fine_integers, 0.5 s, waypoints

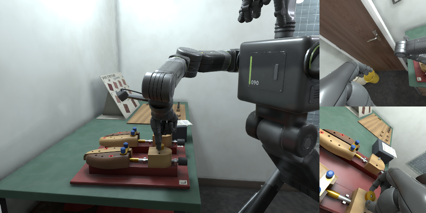R 497 -5 102, 0 -1 -100, -52 -85 1, 10, tips 13 30 124, 17 65 125, 7 45 63, -10 43 56, -22 42 50. L 358 225 445, 0 0 -100, -100 -10 0, 96, tips 15 12 123, 21 -106 124, 4 -106 125, -13 -107 122, -28 -104 102. Base. Camera 736 569 361, -38 -90 -22, -92 39 0
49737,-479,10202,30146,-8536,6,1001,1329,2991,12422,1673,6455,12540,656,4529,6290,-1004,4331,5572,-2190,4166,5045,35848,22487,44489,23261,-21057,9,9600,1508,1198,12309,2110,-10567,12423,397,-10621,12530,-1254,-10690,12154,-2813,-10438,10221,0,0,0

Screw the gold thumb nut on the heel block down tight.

49496,-287,10187,31328,802,-10,1928,1328,2136,12422,1532,7261,12565,656,4429,6690,-1003,4131,5972,-2190,4066,5345,35807,22536,44480,23267,-21060,7,9600,1503,1197,12309,2111,-10563,12425,396,-10616,12531,-1256,-10692,12153,-2814,-10435,10223,-2,8,2
